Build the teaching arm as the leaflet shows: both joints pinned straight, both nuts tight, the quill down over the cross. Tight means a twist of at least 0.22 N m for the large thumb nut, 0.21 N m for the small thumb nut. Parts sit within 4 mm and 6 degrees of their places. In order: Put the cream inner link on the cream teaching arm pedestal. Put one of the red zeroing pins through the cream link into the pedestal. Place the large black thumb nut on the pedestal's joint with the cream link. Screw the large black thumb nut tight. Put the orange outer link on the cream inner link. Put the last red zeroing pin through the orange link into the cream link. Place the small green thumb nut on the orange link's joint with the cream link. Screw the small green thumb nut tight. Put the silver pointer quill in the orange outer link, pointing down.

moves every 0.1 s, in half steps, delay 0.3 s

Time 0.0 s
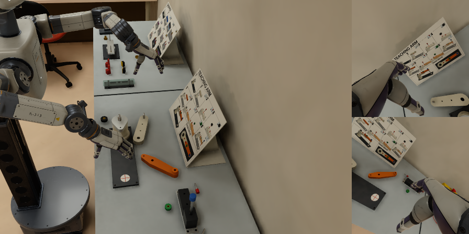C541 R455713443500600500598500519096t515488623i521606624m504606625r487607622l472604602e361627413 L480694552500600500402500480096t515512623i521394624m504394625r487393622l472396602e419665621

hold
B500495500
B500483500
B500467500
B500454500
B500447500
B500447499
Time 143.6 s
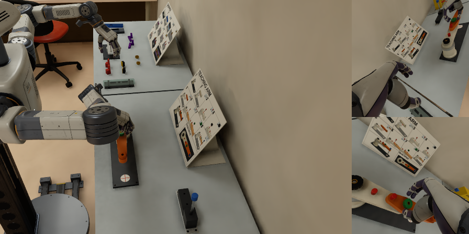C541 R454735496499600500598501518036t515521624i524572625m506572625r490541560l478540554e453656417 L426703604500600500409500540065t515493625i524413626m507413626r490459566l478461560e325670624

R502498501502422499500l500500502
R504496501502446499500r500499501l500500502e487450504
R502500499500460500500r500499501
R500500500500464500500
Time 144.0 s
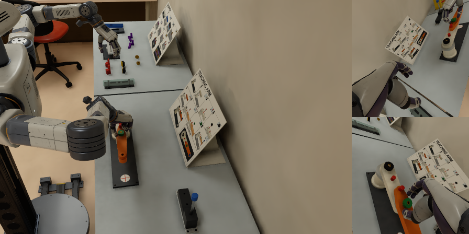C541 R453735496500600499564501577036t515521624i524572625m506572625r490541564l479539557e447652400 L426703604500600500409500540065t515493625i524413626m507413626r490459566l478461560e325671624

R502500499500466500500
R504498501500468500500e499486511
R502498501500466500500
R500502500500454500500
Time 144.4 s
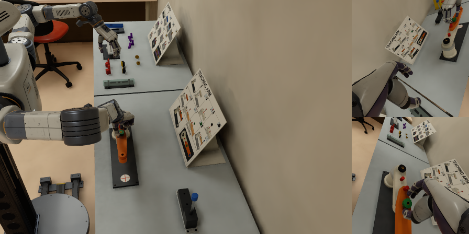C541 R453735496500600499526501597036t515521624i524572625m506572625r490540566l478539559e445642403 L426703604500600500409500540065t515493625i524413626m507413626r490459566l478461560e325670624

R501502498500446500500
R499500498500442500500
R498500501500434500500
R499502502500416500500e522558533
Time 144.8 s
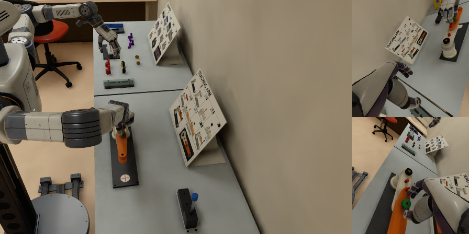C541 R453735496500600499498501600036t515521624i524572625m506572625r490540566l478539560e446647401 L426703604500600500409500540065t515493625i524413626m507413626r490459566l478461560e325670624

R501502502500398500500
R501500502500388500500e530536581
R501500502500386500500
R499500502498388501500e521506602
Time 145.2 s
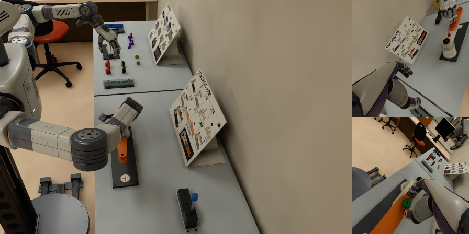C541 R453735496501600499449501586036t515521624i524572625m506572625r490540566l478539560e449663401 L426703604500600500409500540065t515493625i524413626m507413626r490459566l478461560e325670624

R498500501498388499500
R500498500498388499500e508492598
R502500499498386499500
R502500499499388496500e498488573
